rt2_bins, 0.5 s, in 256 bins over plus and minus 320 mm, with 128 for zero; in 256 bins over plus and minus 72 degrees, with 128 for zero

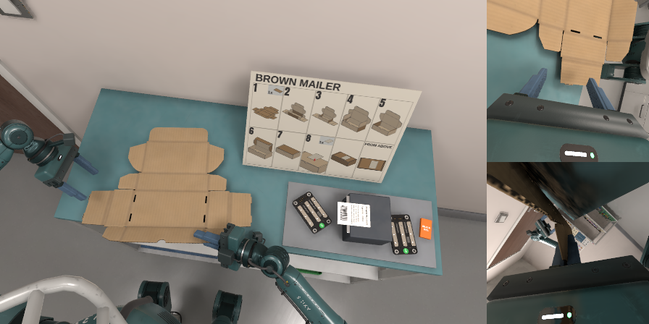R 324 -59 67, 20 95 -24, -61 -7 -79, 3. L 420 271 81, -23 -52 -82, -95 -5 30, 77. Base. Camera 194 -191 938, 38 5 -93, 14 -99 0

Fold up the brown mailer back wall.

0 137 129 158 128 128 141 254 139 130 131 118 179 165 103 128 128 128
